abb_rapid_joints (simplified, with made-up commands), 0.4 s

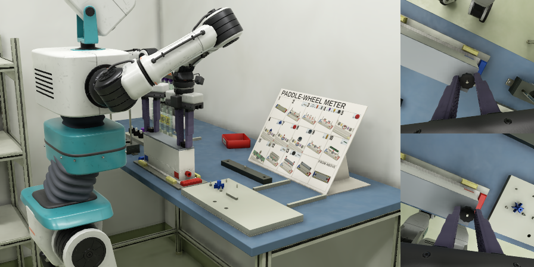R joints 123 24 -117 120 -68 66 72, 348 -78 138, 0 0 -100, 20 -98 0, 29. L joints 89 47 -81 125 94 -97 -71, 358 166 138, 0 0 -100, -52 86 0, 29. Torso joints 385. Base. Camera -457 -1385 550, 54 81 -24, 83 -55 -1
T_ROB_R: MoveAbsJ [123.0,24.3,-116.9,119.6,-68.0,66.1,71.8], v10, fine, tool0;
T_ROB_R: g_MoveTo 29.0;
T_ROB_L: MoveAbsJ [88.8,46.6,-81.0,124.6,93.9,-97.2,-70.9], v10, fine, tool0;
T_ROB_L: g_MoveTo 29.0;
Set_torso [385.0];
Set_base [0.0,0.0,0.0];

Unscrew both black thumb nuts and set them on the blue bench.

T_ROB_R: MoveAbsJ [117.8,26.3,-111.4,119.6,-71.7,71.3,22.8], v60, fine, tool0;
T_ROB_R: g_MoveTo 23.1;
T_ROB_L: MoveAbsJ [89.6,46.7,-81.9,124.6,94.2,-96.6,-19.5], v10, fine, tool0;
T_ROB_L: g_MoveTo 23.0;
